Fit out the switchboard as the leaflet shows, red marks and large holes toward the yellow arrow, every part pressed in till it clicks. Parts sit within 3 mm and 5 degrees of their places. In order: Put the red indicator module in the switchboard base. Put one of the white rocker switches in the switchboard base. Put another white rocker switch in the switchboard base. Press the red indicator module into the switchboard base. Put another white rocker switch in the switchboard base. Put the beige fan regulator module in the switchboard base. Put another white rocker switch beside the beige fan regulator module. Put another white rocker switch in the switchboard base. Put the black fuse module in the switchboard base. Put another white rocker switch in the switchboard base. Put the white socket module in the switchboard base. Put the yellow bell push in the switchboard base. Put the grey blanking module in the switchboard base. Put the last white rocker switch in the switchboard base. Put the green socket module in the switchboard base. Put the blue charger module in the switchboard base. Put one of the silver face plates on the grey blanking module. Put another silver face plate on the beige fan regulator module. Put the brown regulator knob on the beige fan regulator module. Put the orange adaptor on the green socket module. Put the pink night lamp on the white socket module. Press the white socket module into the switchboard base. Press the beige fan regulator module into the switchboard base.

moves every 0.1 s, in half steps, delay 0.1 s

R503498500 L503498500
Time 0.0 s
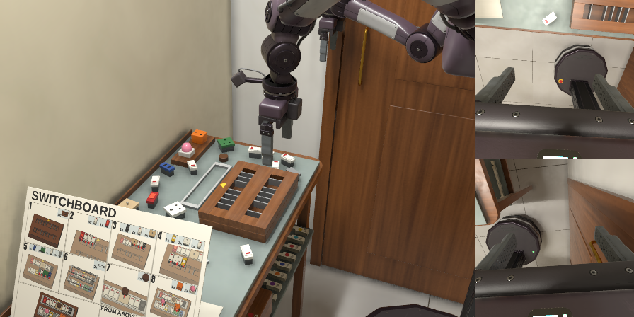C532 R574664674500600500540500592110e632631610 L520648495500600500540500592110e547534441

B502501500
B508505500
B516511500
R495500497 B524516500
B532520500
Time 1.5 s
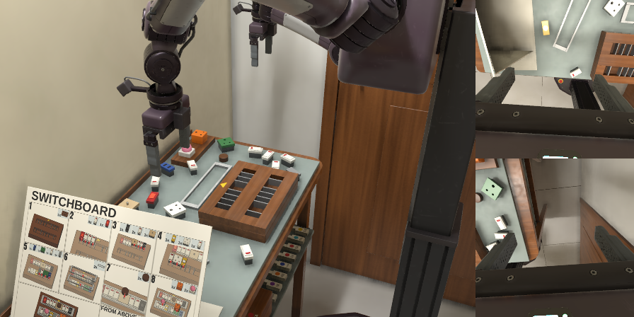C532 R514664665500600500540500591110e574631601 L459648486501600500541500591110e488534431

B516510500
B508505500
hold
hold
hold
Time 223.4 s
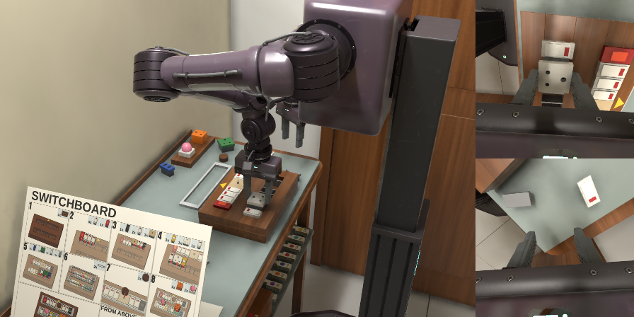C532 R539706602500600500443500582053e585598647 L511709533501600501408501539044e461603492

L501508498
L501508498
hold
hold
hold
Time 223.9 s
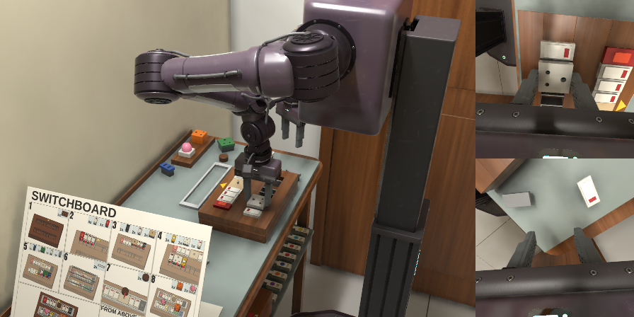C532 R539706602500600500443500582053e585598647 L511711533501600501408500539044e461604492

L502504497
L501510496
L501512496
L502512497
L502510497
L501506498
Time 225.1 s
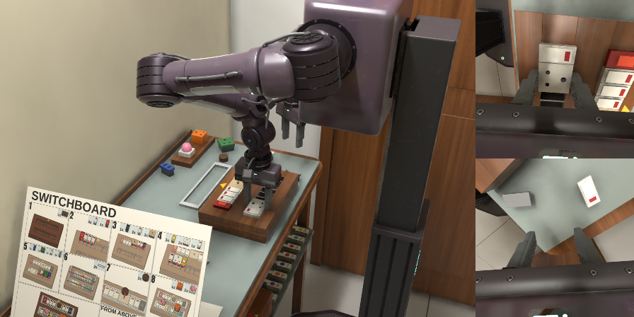C532 R539706602500600500443500582053e585598647 L511714533500600501408500539044e461606493

L502520497
L502522497
hold
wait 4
L502526497
L502528497
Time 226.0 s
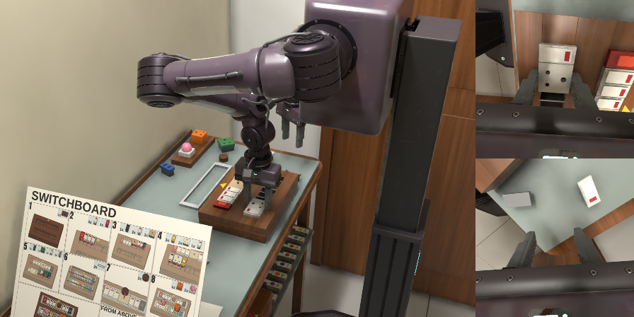C532 R539706602500600500443500582053e585598647 L511714533500600500408500539045e462606493

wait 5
L502520497
L502516497
L502512497
L502508497
L502502497
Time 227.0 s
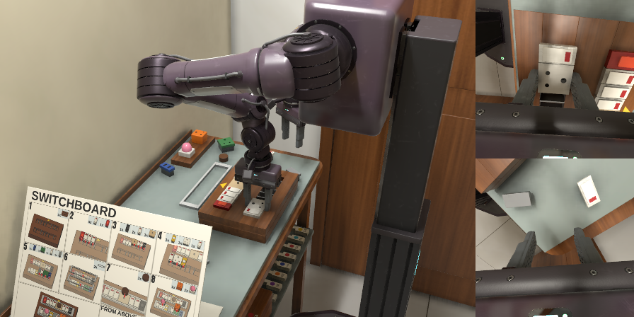C532 R539706602500600500443500582053e585598647 L511715533500600500408500539044e462606493

L502500497
L502498497
hold
hold
L502500497500502500514
L502502497500502500511
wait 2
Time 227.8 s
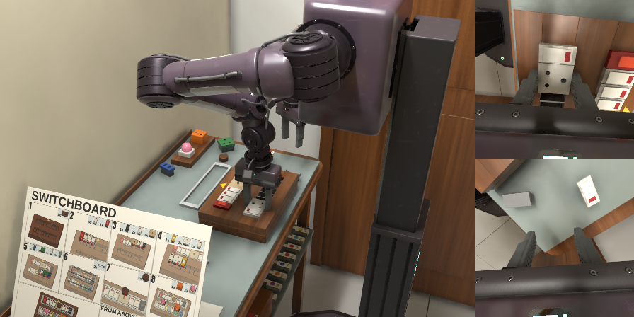C532 R539706602500600500443500582053e585598647 L511715533500600500408500539051e462606493

hold
L498498499
L500486497
L496474495500498500500
L483466483499498502500
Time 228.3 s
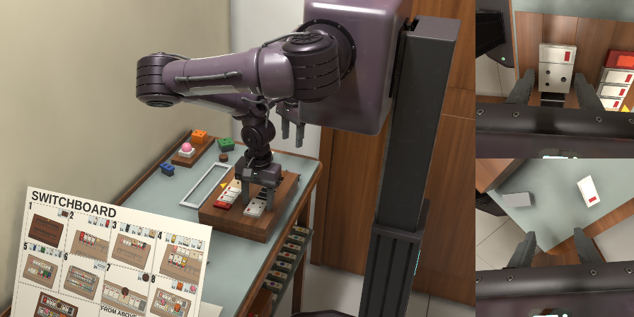C532 R539706602500600500443500582053e585598647 L511712533500600500408500539055e461605492

L463466466496496502500
L444476448494494501500
L431488436494494501504
L423498433493494503500e486466426
L420502433493494503500e494478422
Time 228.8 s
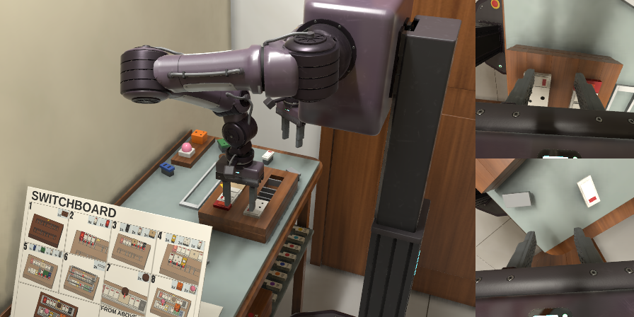C532 R539706602500600500443500582053e585598647 L495707519499600495406501535058e457595476

L423504435495494504500e501498410
L424504434495492504500e508506407
L424502431493492503500e512506410
L425500429493494503500e517502418
L426502432493494503500
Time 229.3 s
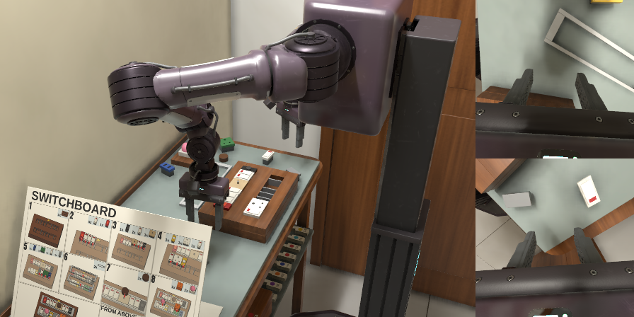C532 R539706602500600500443500582053e585598647 L473707501497599490404500529059e459595451

L431506436494494501500e521508436
L442512444497496500500
L452520451499498502500
L456524459
L459524461
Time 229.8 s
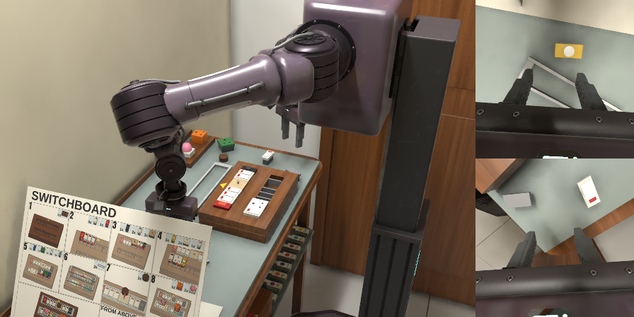C532 R539706602500600500443500582053e585598647 L457712487497599487403500526059e463597438

L469522471
L484522481e503514495
L494514491
hold
hold
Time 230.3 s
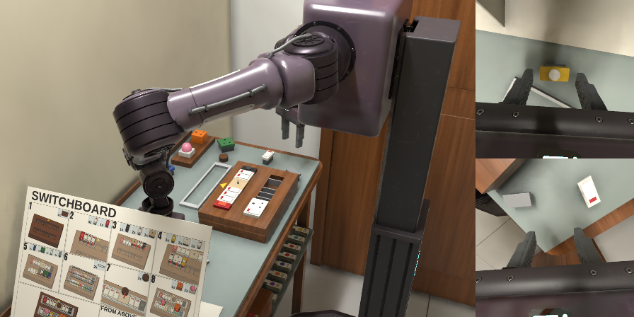C532 R539706602500600500443500582053e586598647 L452716482497599487403500526059e465599436

hold
hold
hold
L503498500
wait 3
L503506500500498500500
L503512500500496500500
L503516500500494500500
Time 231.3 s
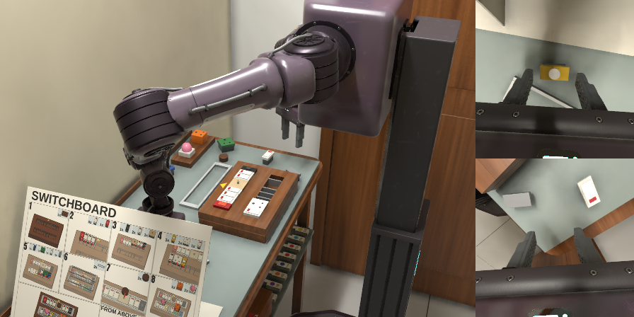C532 R539706602500600500443500582053e585598647 L453717482497599487403500525059e464599437

L503516500
L503516500500498500500
L503514500
L503508500
hold
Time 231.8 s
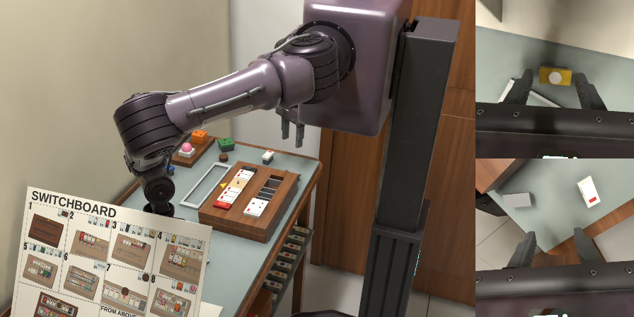C532 R539706602500600500443500582053e585598647 L453721482497599486402500522059e464601438

hold
L501498498500500500460
L501500498500500500460
L501500498500500500460
L503498500500500500460
L503498500500500500490
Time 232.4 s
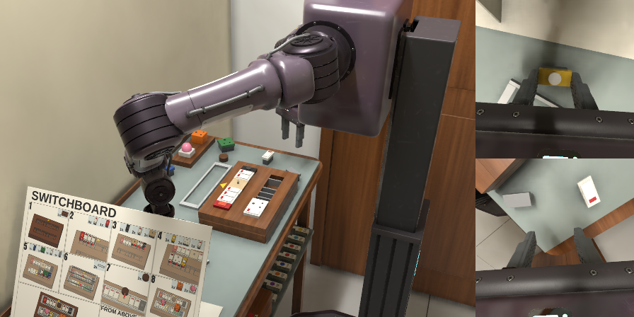C532 R539706602500600500443500582053e586598647 L453721482497599486402501522043e464601438

L501498498500500500490
L501500498500500500490
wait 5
L505476503
L510454510
L524448525499502502500
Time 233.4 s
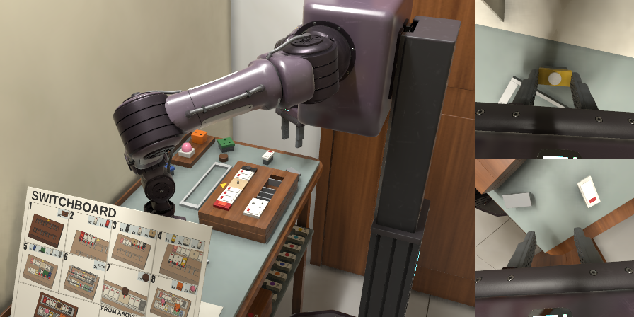C532 R539706602500600500443500582053e585598647 L454717484497599487402500522043e464599437

L543450540499504502500
L556452550500506500500
L559454555500508500500
L564468558500508500500
L568482563500506500500
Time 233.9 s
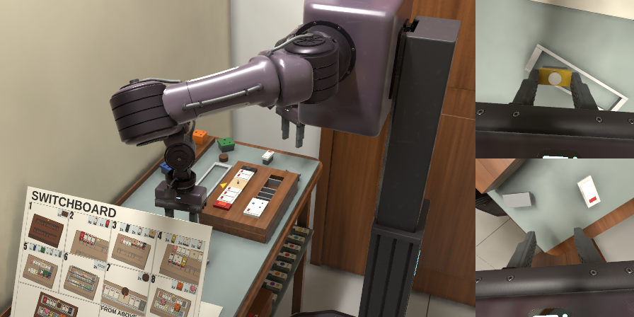C532 R539706602500600500443500582053e585598647 L468705497496599487404499528043e461597445

L571492566498506499500
L573496567501506498500
L572498564501506498500e490516589
L570498560500506500500e493498603
L570498560500506500500e499494608
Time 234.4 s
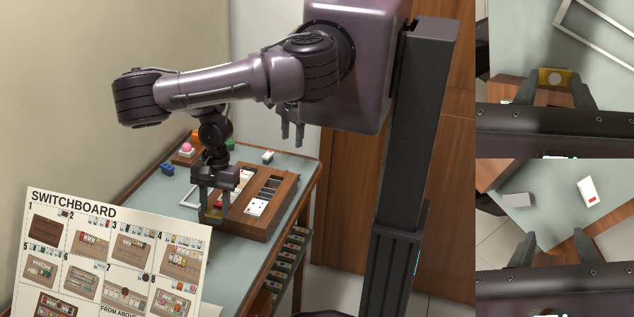C532 R539706602500600500443500582053e585598647 L487704515495599487406500533043e457601469

L572498561500506500500e507492611
L572496561500506500500e516494608
L572496561500506500500e525488609
L571498563501504498500
L566502559503504500500e539498590
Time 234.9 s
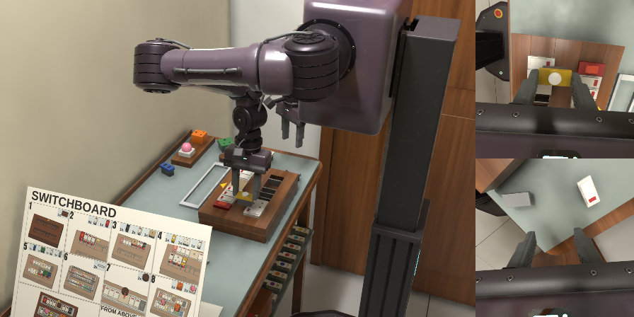C532 R539706602500600500443500582053e585598647 L507703533495599487407500538043e463600499

L554508548503504500500e540490578
L534514534
L517508517
hold
hold
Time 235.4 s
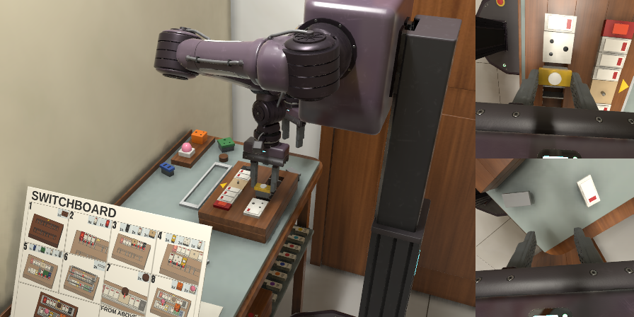C532 R539706602500600500443500582053e585598647 L515705541495599488408500540043e469599511

L500500497
hold
hold
hold
hold
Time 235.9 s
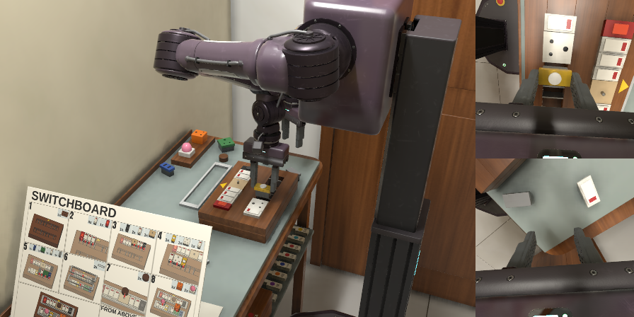C532 R539706602500600500443500582053e585598647 L515706541495599488408500539043e469600511

hold
hold
L501498496
L499498494
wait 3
L501502498499502502500
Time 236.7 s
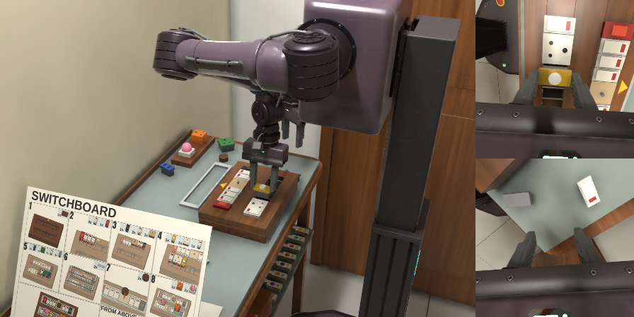C532 R539706602500600500443500582053e585598647 L514705541495599488408500539043e469599510

L500506500
L500506500
L500506500
L501510498
L501512498
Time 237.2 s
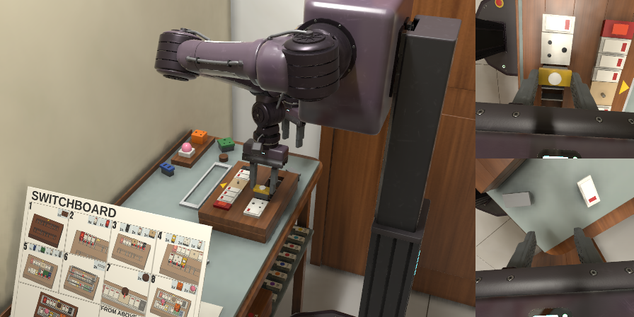C532 R539706602500600500443500582053e585598647 L514707541494599487408500540043e470601511

hold
hold
L502500497
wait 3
L501500498
L501504498501498498500
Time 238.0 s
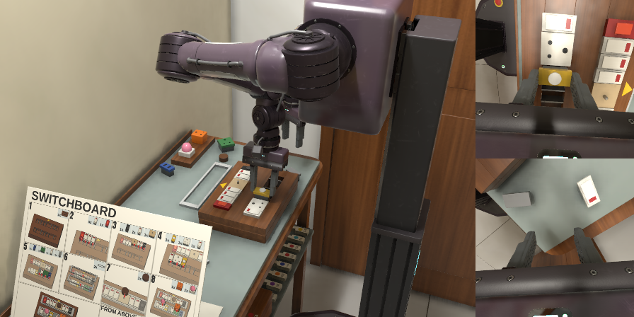C532 R539706602500600500443500582053e585598647 L514709541494599487408500540043e470601512

L501506498
L500506497
L500506497
L501506498
hold
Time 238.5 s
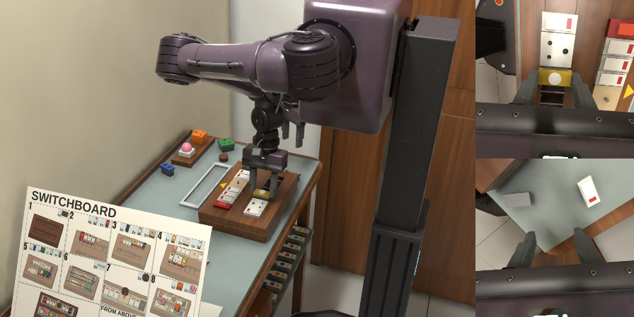C532 R539706602500600500443500582053e585598647 L514711541495599487408500539043e470603511

hold
L501500498
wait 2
L501506498
L503510500
L503514500
L503514500501502498500
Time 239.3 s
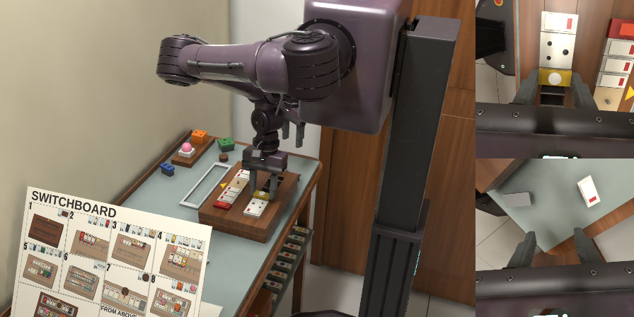C532 R539706602500600500443500582053e585598647 L514712541495599487408500540043e470604512

L503512500
L503512500
L504514501
L504514501
L504514501
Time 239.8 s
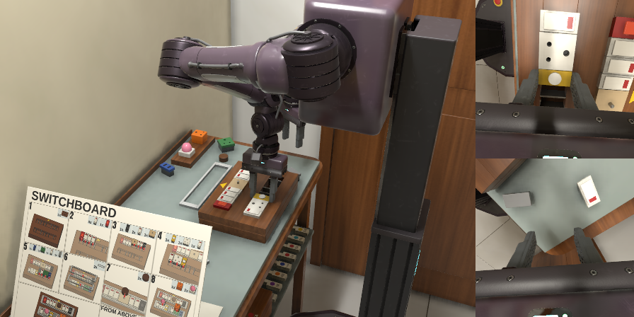C532 R539706602500600500443500582053e585598647 L514714541495599487408500540043e471605512

L504518501
hold
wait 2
L503514500
L503510500
L503506500
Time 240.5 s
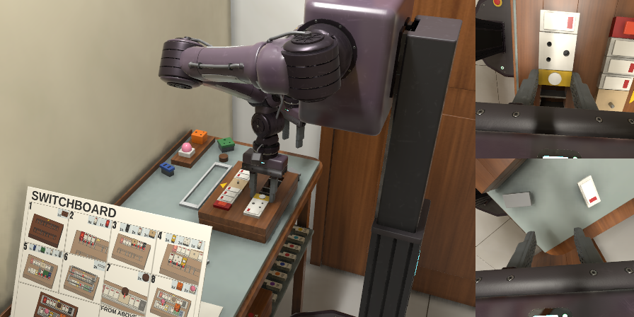C532 R539706602500600500443500582053e585598647 L514714541495599487409500540043e471605512

L503504500
L503500500
L503496502
hold
L503494502
hold
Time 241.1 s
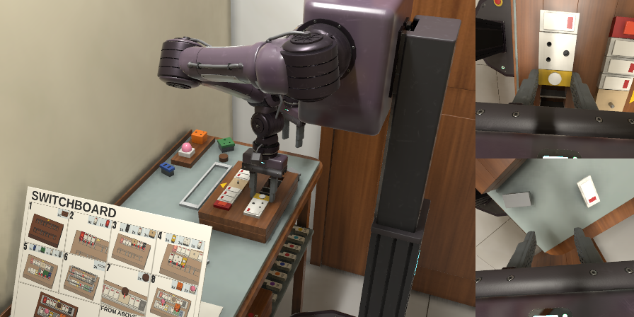C532 R539706602500600500443500582053e585598647 L514714541495599487408501540043e471605512

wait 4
L503492500
hold
L503492500
hold
hold
hold
L503488500
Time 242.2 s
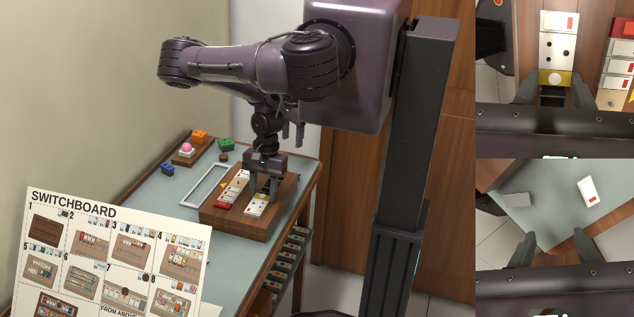C532 R539706602500600500443500582053e585598647 L514714541495599487408501540043e470604511

L503480500
L503476500
L501478498
L501480498
L500484497
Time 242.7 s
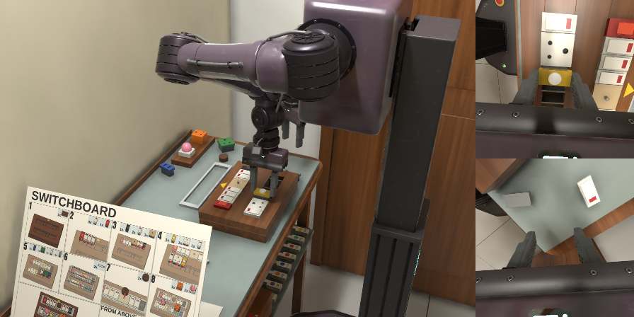C532 R539706602500600500443500582053e585598647 L515709542495599488409501540043e469601511

hold
L500496497
hold
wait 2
L502504497
L501508496
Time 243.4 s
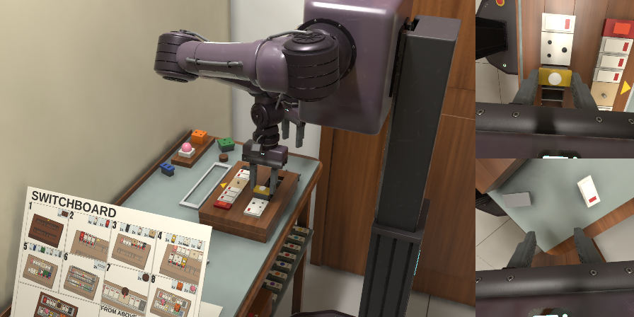C532 R539706602500600500443500582053e585598647 L514708542495599488408501540043e469601511

L500506497
hold
hold
hold
L501500498500498503500
L503502500
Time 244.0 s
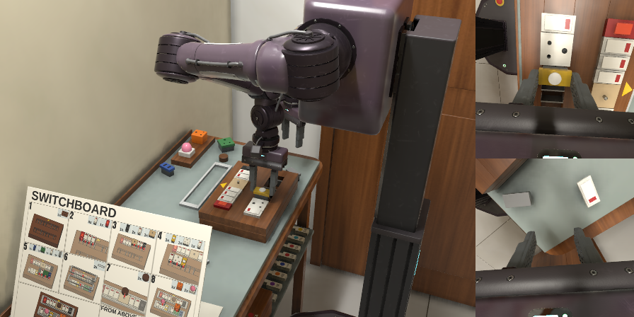C532 R539706602500600500443500582053e585598647 L514709542495599488408501540043e470602511

L504504498
L502506497
L501508498
L501506498
hold
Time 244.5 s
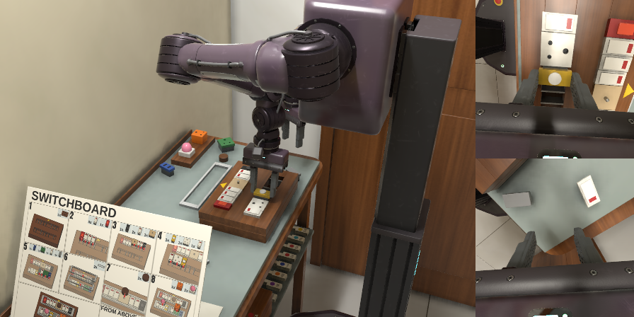C532 R539706602500600500443500582053e585598647 L515711541494599487408500539043e470603512

L503500500
hold
hold
L501506498
L501510498501498498500
L503512500
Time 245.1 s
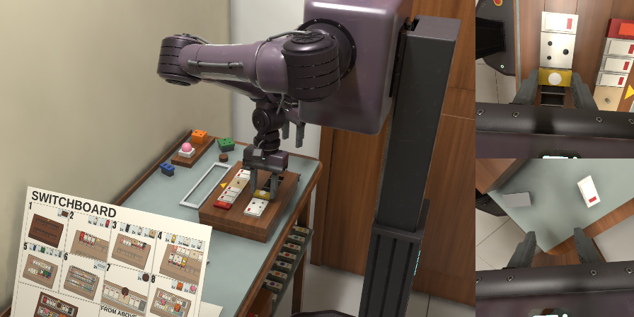C532 R539706602500600500443500582053e585598647 L515712541495599487408500539043e470603512

L503512500501500498500
L503510500
L502510501
L502512501
L502514501
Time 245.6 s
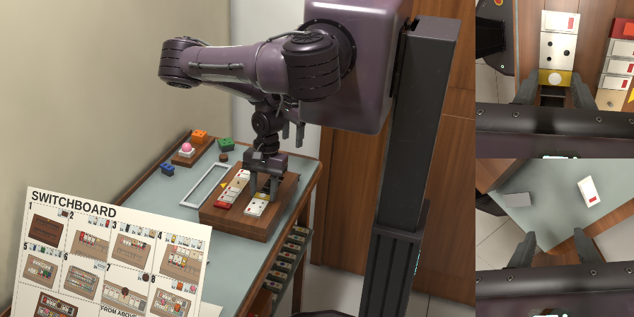C532 R539706602500600500443500582053e585598647 L515714541495599487408501539043e471605512

L502512501
L502514501
L502516501
L503520502
hold
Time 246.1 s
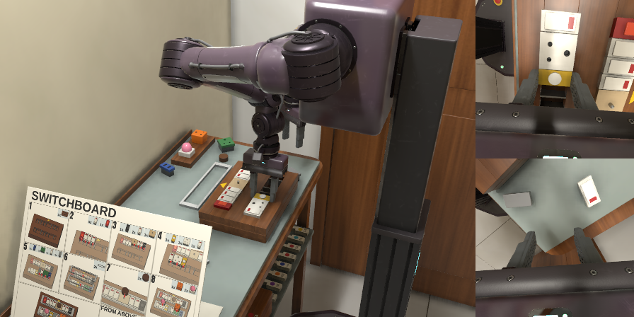C532 R539706602500600500443500582053e585598647 L515714541495599487408500539043e471605512

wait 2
L502514501
L502510501
L503506502
L503502502
L503500502
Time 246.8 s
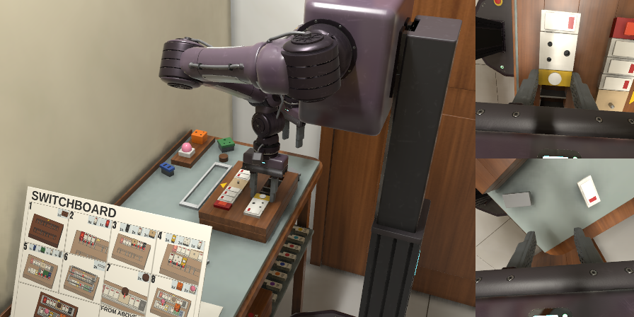C532 R539706602500600500443500582053e585598647 L515714541495599487408500539043e471605512

L503498502
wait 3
L503498502503500500515
L503500502503500500510
hold
hold
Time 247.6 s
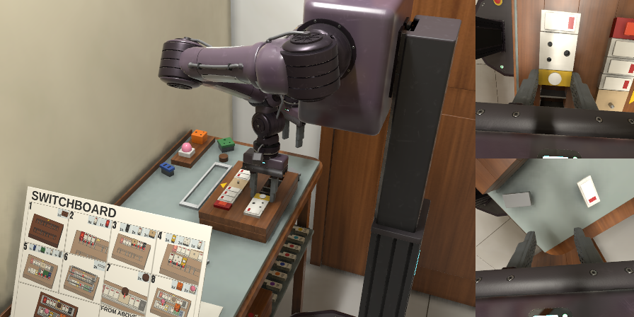C532 R539706602500600500443500582053e585598647 L515714542495599487408500539051e471605512

hold
L501498496
L501486496
L498472496500496500500
L480468486500488500500
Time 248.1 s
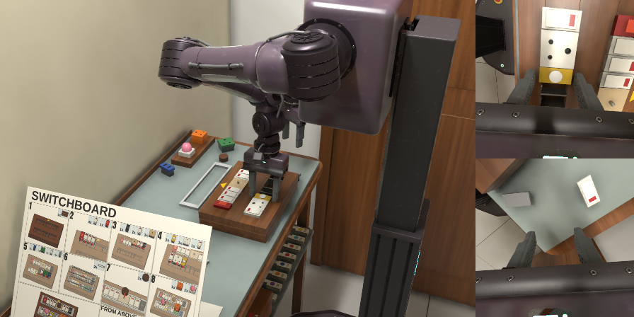C532 R539706602500600500443500582053e585598647 L515712542495599488408500539053e470603511

L461472472503480500500
L444480462506474499505
L436490459506468499500
R500500490 L436498459504464501500
R502504484 L442504464504464501508
